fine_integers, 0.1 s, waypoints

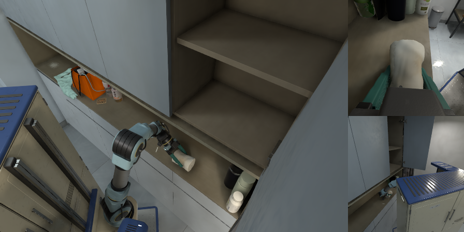R 379 -492 34, -51 -57 -65, -74 67 0, 56. Camera -233 -380 1113, 66 -6 -75, -10 -100 0
37882,-49214,3361,9438,-21103,4361,5640

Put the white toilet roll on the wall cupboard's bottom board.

37885,-49210,5361,9484,-21061,4450,5236
